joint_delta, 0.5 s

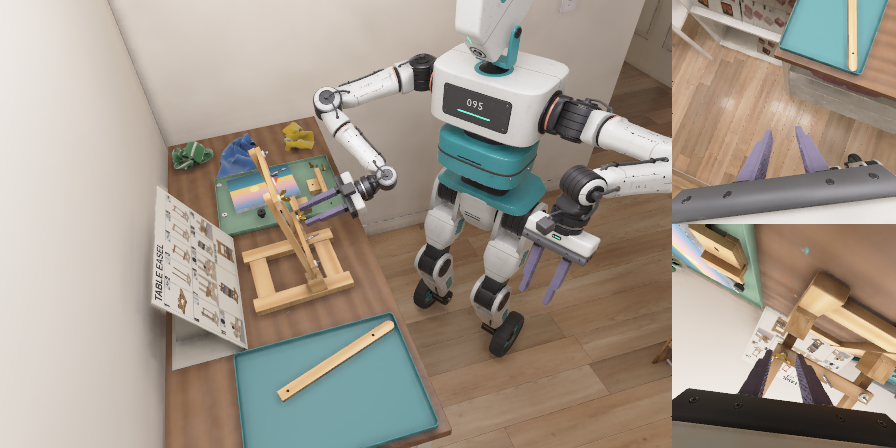R joints 83 35 -117 114 3 -106 -80, 573 -264 123, 85 -48 -22, 39 85 -34, 43. L joints 117 70 -104 103 94 -86 30, 490 381 208, 26 -1 -97, -4 -100 0, 42. Torso joints 381. Base. Camera 1194 553 1042, -48 -54 -69, -69 72 -9

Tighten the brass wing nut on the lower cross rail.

R644424342508637527046500 L504498503497503494498500 T496 B500500500
